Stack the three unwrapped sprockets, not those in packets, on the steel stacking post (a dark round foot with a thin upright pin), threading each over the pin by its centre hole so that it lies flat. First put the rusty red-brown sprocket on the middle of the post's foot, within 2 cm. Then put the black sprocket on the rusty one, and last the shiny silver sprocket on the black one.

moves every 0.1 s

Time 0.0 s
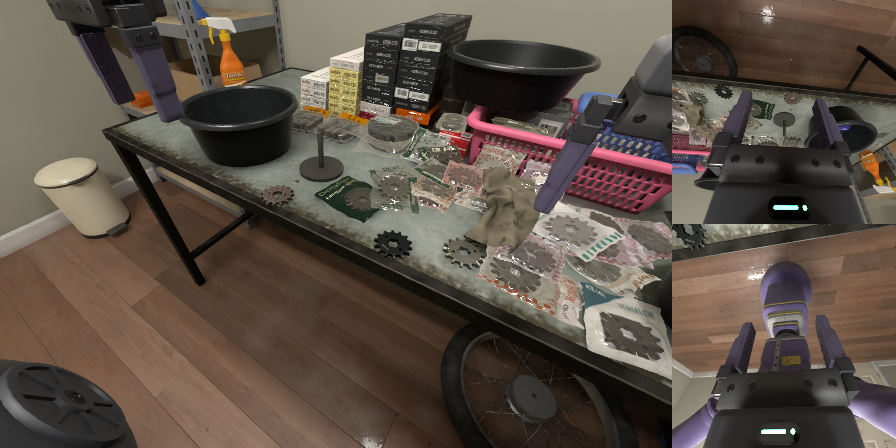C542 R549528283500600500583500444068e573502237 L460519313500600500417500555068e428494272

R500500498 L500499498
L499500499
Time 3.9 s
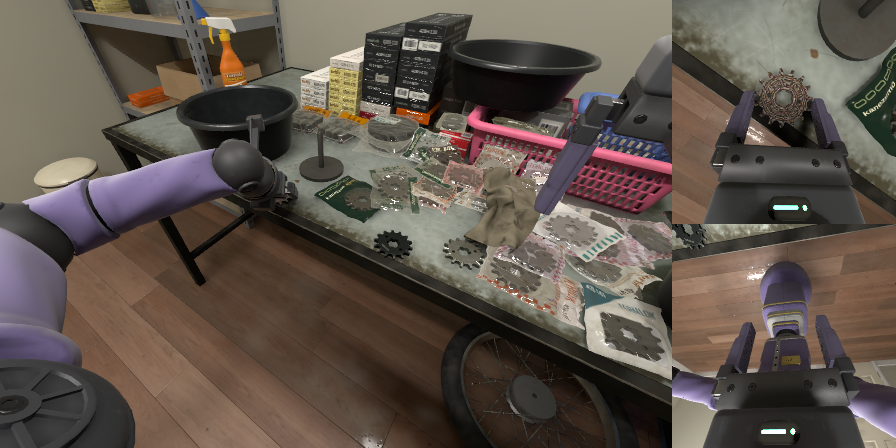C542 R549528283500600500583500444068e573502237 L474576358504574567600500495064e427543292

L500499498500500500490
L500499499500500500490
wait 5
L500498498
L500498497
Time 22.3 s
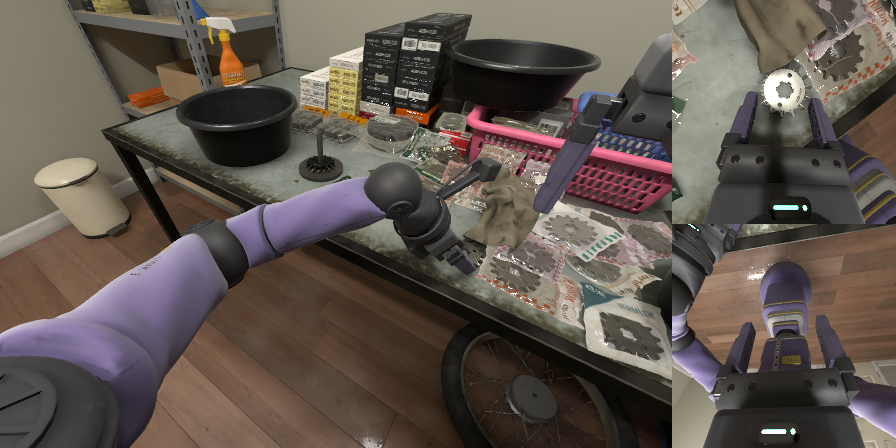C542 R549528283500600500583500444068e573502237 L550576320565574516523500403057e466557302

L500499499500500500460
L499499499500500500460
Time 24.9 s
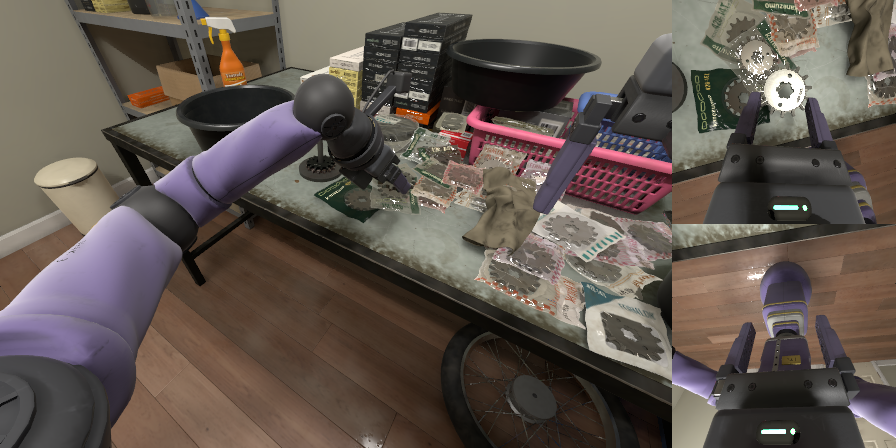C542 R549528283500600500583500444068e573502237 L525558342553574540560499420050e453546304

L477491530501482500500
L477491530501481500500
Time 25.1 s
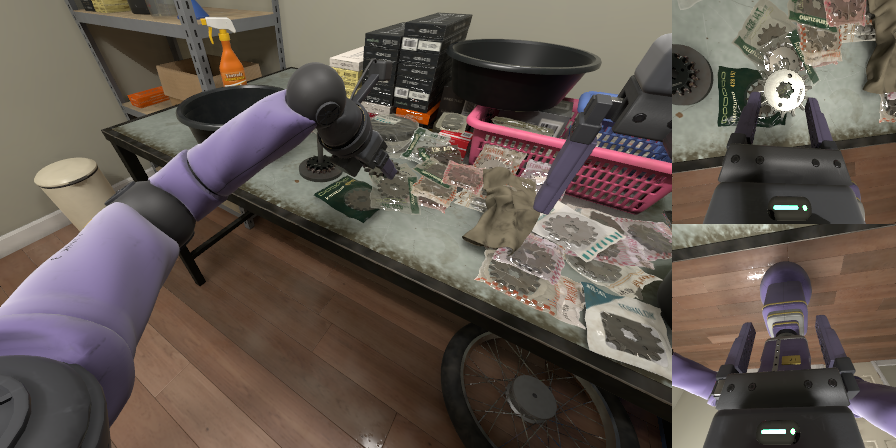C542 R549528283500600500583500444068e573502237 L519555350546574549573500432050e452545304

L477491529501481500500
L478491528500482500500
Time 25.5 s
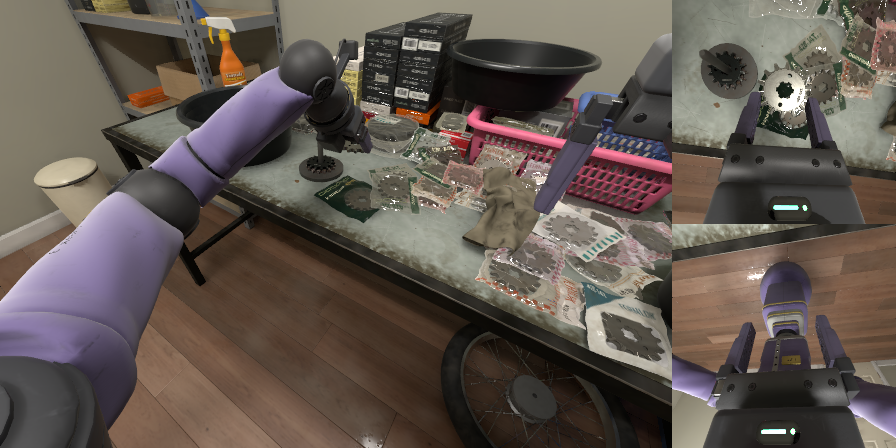C542 R549528283500600500583500444068e573502237 L511552362532575558588500452050e454542305

L479494524501482500500
L474494528501483500500
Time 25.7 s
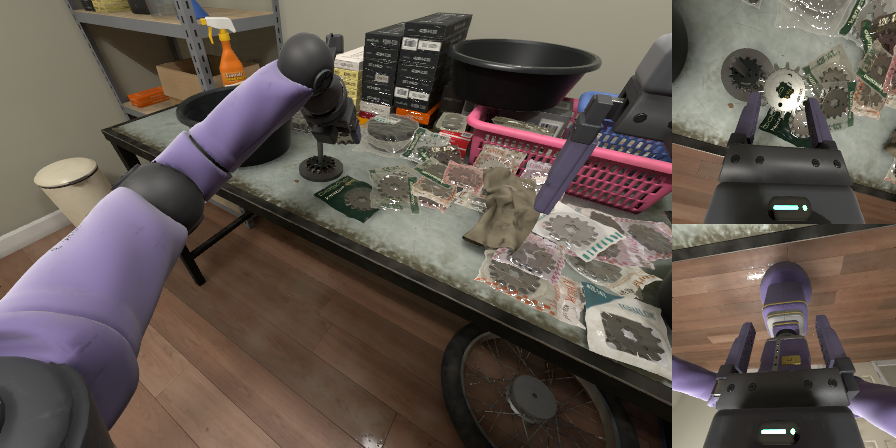C542 R549528283500600500583500444068e573502237 L504551369522575563595500467050e455541306

L470496531501483500500
L474497525501485500500
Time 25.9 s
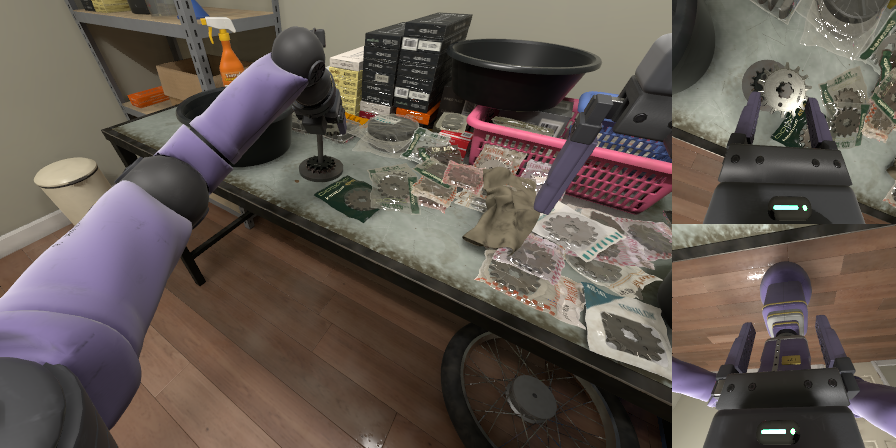C542 R549528283500600500583500444068e573502237 L498551377514575565598499479050e457539306

L482498517501489501500
L491498507501494501500
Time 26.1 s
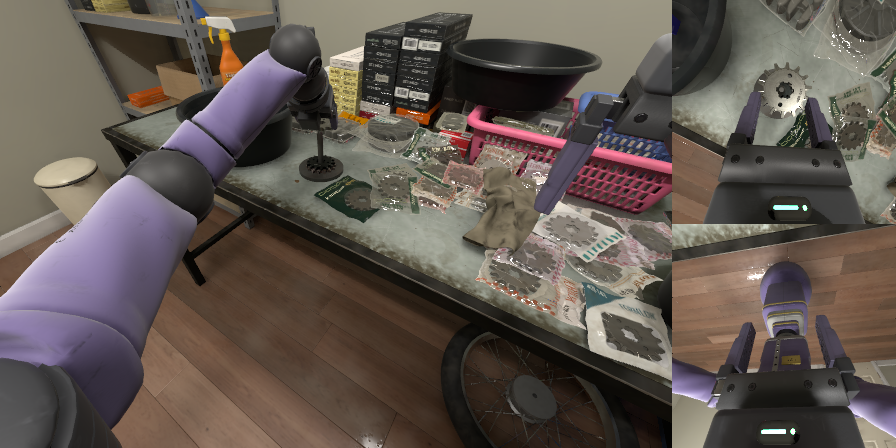C542 R549528283500600500583500444068e573502237 L495551380509575566599500486050e459537307

hold
L500498498
L500499498
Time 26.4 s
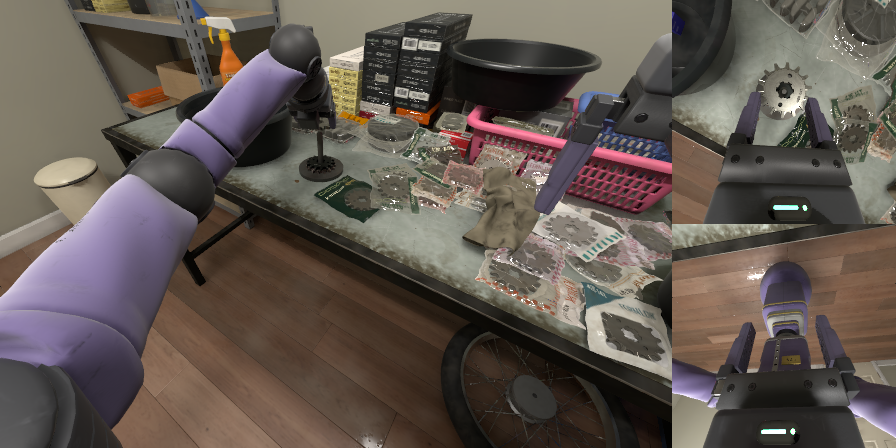C542 R549528283500600500583500444068e573502237 L494551380508574566599500487050e459537307

L500500498
L501504498
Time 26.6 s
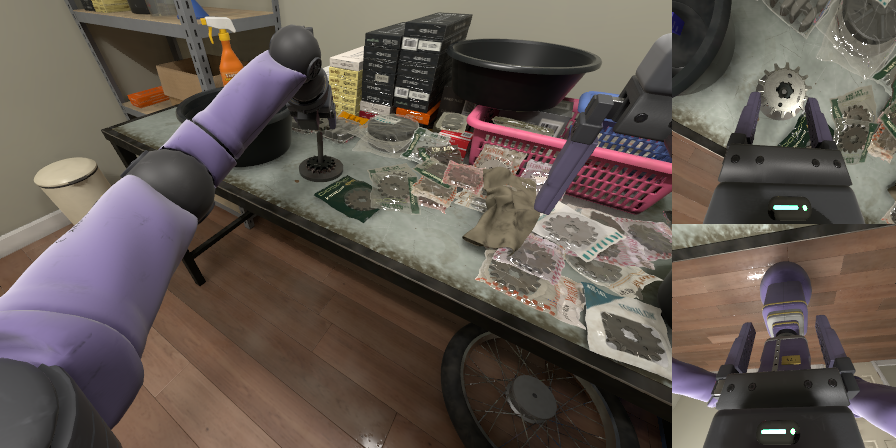C542 R549528283500600500583500444068e573502237 L494551380508574566599500487050e459537307

L501508499
L501513498
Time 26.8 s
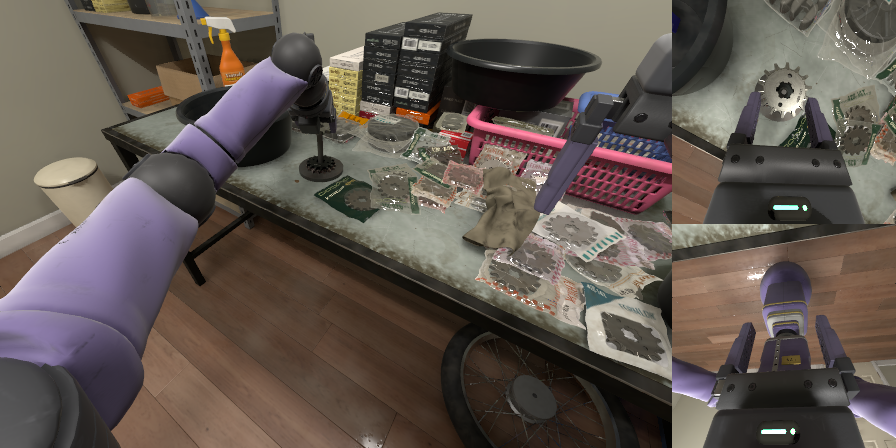C542 R549528283500600500583500444068e573502237 L495554381508574566599500487050e459538307

L500517498
L499521498
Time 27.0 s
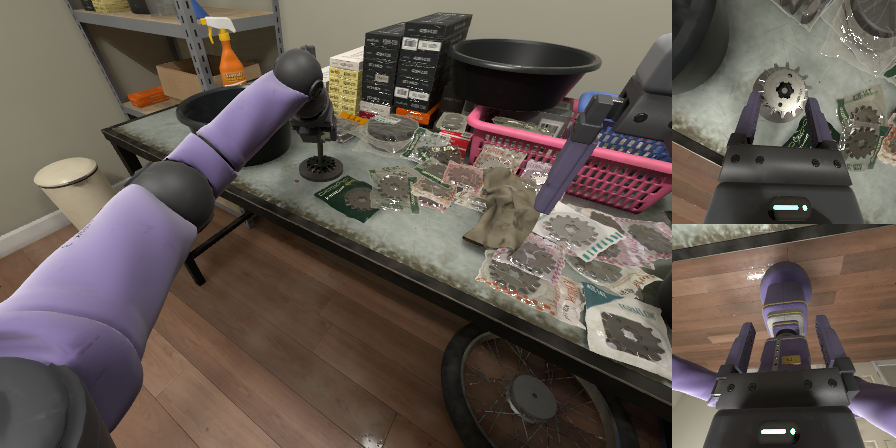C542 R549528283500600500583500444068e573502237 L495558381508574566599500487050e458540306

L500524498
L500522497
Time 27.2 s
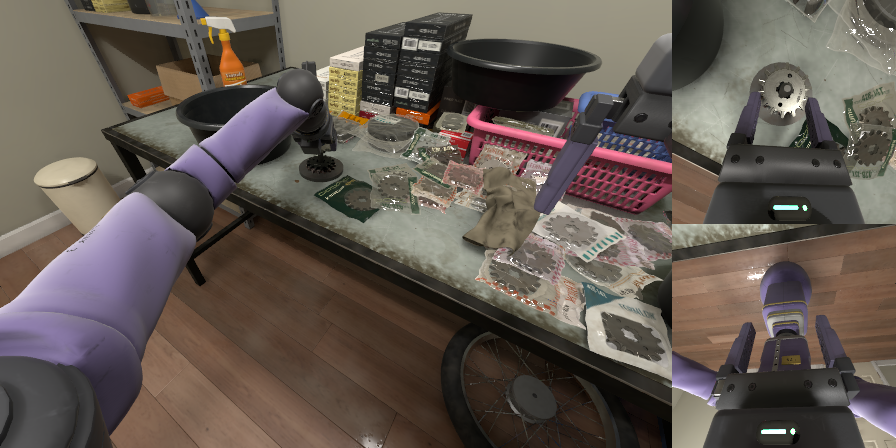C542 R549528283500600500583500444068e573502237 L495564381508574566599501487050e457543306

L500519497
L500515497
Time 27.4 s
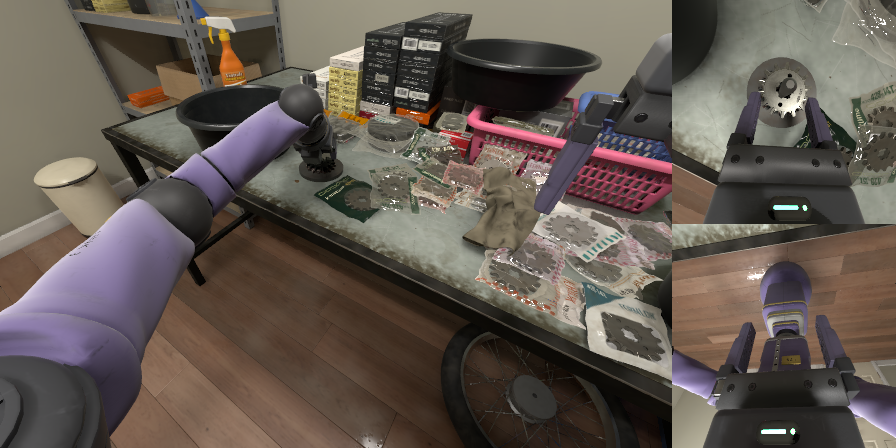C542 R549528283500600500583500444068e573502237 L495568380508574566599501487050e457545305

L500511498
L500505498
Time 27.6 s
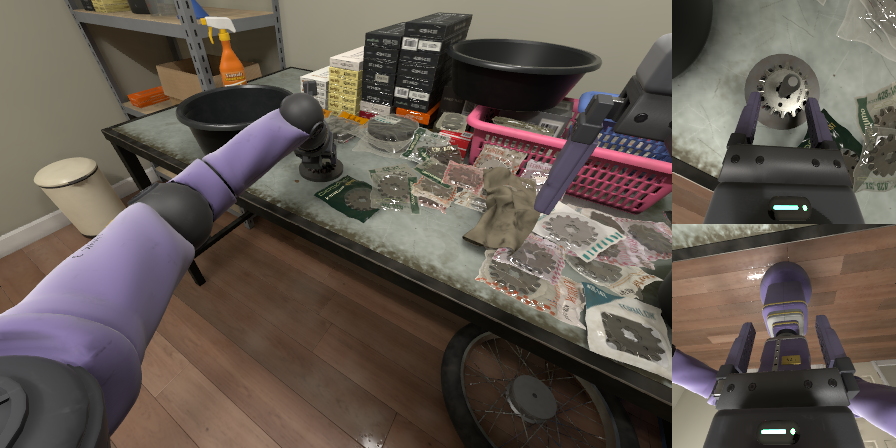C542 R549528283500600500583500444068e573502237 L495570381508574566599500487050e457546305

L500502498500500500518
hold
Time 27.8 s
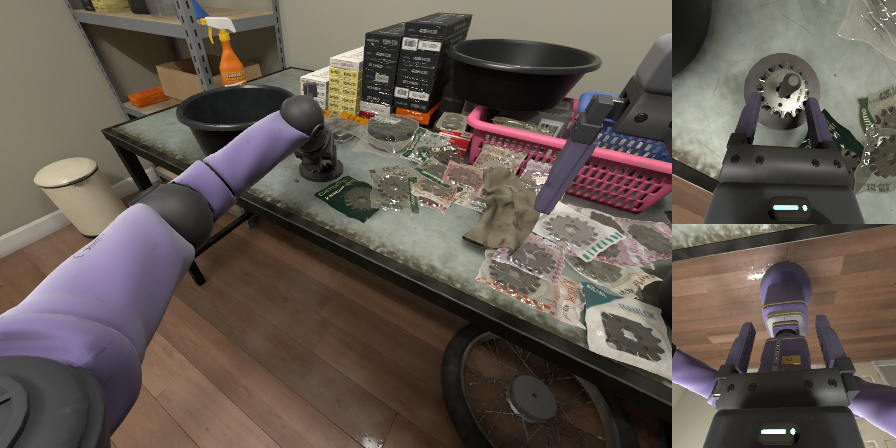C542 R549528283500600500583500444068e573502237 L495571381508574566599500487054e457546305

hold
hold
